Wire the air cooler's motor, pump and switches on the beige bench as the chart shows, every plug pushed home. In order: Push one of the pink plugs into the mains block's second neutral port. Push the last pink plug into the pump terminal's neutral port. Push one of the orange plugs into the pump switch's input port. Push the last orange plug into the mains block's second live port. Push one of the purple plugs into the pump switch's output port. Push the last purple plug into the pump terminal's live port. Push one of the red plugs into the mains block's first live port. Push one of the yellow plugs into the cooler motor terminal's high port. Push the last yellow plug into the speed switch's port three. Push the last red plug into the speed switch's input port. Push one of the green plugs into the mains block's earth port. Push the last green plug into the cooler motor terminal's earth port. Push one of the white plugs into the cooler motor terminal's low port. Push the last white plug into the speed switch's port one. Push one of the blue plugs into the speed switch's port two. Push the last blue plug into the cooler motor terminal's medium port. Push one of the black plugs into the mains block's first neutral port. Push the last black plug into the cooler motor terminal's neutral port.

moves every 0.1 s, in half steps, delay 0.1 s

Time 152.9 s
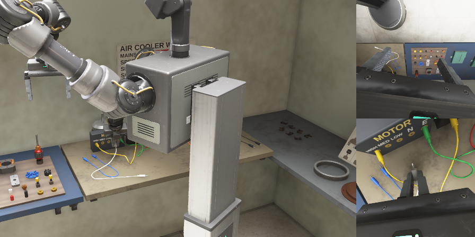C524 R427732688486592536593499538011e473627692 L398624559500600500402500478110e396548496

R494506506502490503500
R498502501501496502500
hold
hold
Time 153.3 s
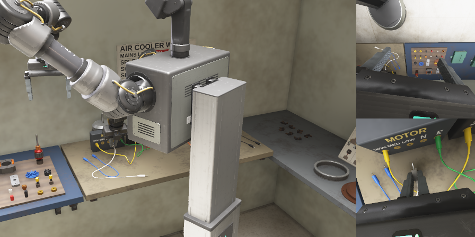C524 R426733689482591537589500545011e474628693 L398624559500600500403500478110e396548496

hold
R499504503491500497500
R497508507480500491500
R496512517471500485500
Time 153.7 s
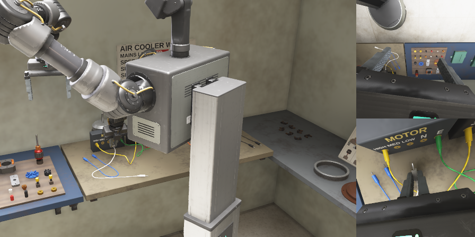C524 R426734690484593533589500545011e475628694 L398624559500600500403500478110e396548496

R492516524466500484500
R489514526467500486500
R487512528474500489500
R487506525484500494500
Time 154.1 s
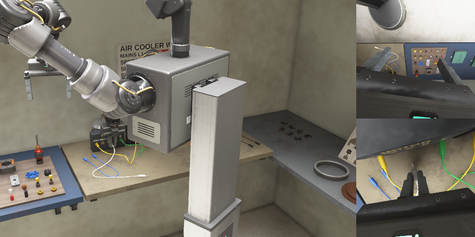C524 R424737694494599511589500545011e475630694 L398624559500600500403500478110e396548496

R490502521493500497500
R493500519
R495500518
R494500516
